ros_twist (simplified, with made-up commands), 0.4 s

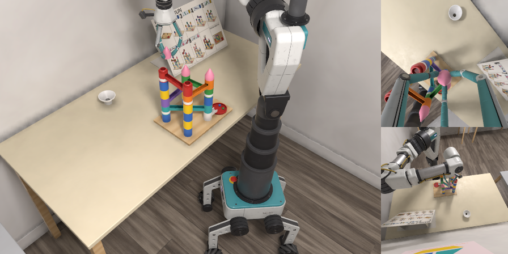R 399 -211 1068, 1 -1 -100, -51 -86 0, 32, tips 0 -22 198, 19 11 199, -20 11 199. Base. Camera 381 1000 1873, -5 -70 -71, -100 7 0

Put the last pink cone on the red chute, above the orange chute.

twist: {linear: {x: -0.088, y: 0.202, z: 0.084}, angular: {x: 0.00, y: 0.00, z: 0.00}}
gripper: {position: 0.017}
thumb: {thumb_x: 0.000, thumb_y: 0.000, thumb_z: 0.000}
index: {index_x: 0.000, index_y: 0.000, index_z: 0.000}
middle: {middle_x: 0.000, middle_y: 0.000, middle_z: 0.000}
cmd_vel: {linear: {x: 0.000, y: 0.000}, angular: {z: 0.000}}
